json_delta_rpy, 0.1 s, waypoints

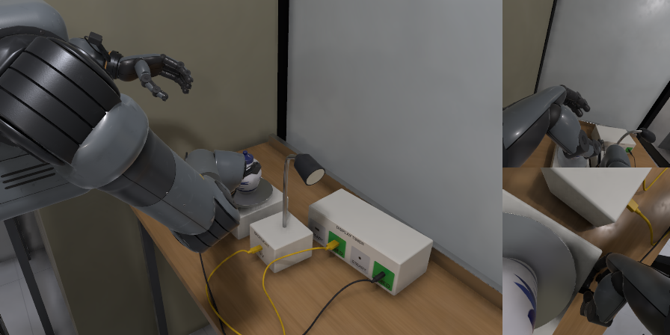R 444 188 39, 2 82 -57, -20 -56 -81, 0, tips 15 36 107, 25 54 110, 6 45 63, -14 43 57. L 410 253 381, 30 -82 -49, -95 -26 -14, 57, tips 17 -10 124, 27 -83 125, 6 -84 125, -16 -84 121. Base. Camera 13 -675 766, 46 72 -52, 83 -55 -2

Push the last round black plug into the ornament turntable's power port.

{"right": {"position": {"x": 3.4, "y": -0.1, "z": 1.3}, "rotation": {"roll": 0.0, "pitch": 0.0, "yaw": 0.1}, "thumb": {"thumb_x": 6.9, "thumb_y": 18.4, "thumb_z": -10.4}, "index": {"index_x": -1.0, "index_y": -19.9, "index_z": -16.9}, "middle": {"middle_x": 0.0, "middle_y": 0.0, "middle_z": 0.8}, "ring": {"ring_x": 0.0, "ring_y": 0.0, "ring_z": -0.1}}, "left": {"position": {"x": 0.6, "y": 0.1, "z": 0.0}, "thumb": {"thumb_x": 0.2, "thumb_y": -0.2, "thumb_z": 0.0}, "index": {"index_x": -0.1, "index_y": -0.2, "index_z": 0.0}, "middle": {"middle_x": 0.0, "middle_y": 0.1, "middle_z": 0.0}, "ring": {"ring_x": -0.4, "ring_y": -0.6, "ring_z": 0.0}}}
